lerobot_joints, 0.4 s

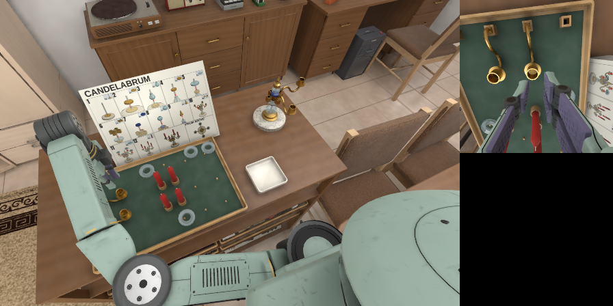R joints -86 107 81 71 76 104 -77, 621 441 133, 0 -1 -100, 100 -3 1, 21. Torso joints 616. Base. Camera 211 206 763, 52 -19 -83, -32 -95 2
{"j1.pos": -85.7, "j2.pos": 106.9, "j3.pos": 80.8, "j4.pos": 70.9, "j5.pos": 76.0, "j6.pos": 103.7, "j7.pos": -76.9, "grip.pos": 18, "t1.pos": 616.4, "forward.pos": 0.0, "left.pos": 0.0, "turn_left.pos": 0.0}

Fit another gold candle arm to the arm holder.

{"j1.pos": -84.6, "j2.pos": 104.3, "j3.pos": 84.6, "j4.pos": 61.2, "j5.pos": 79.8, "j6.pos": 101.3, "j7.pos": -73.0, "grip.pos": 18, "t1.pos": 616.4, "forward.pos": 0.0, "left.pos": 0.0, "turn_left.pos": 0.0}
